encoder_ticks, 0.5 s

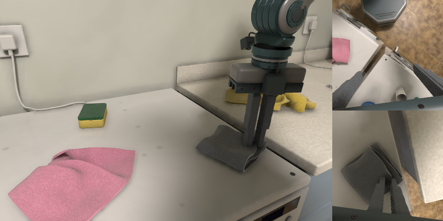R joints 8 114 -64 134 -114 35 109, 227 -552 31, 0 0 -100, -93 -36 0, 14. L joints 100 11 -85 88 -81 97 -102, 593 -37 288, 0 0 -100, 0 100 0, 128. Torso joints 761. Camera 279 -72 307, 27 -86 -42, -95 -30 1
2143,3345,1323,3569,756,2447,3286,14,3182,2168,1084,3048,1129,3155,892,128,761

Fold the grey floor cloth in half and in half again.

2142,3336,1352,3567,777,2471,3280,7,3182,2168,1084,3048,1129,3155,892,128,761
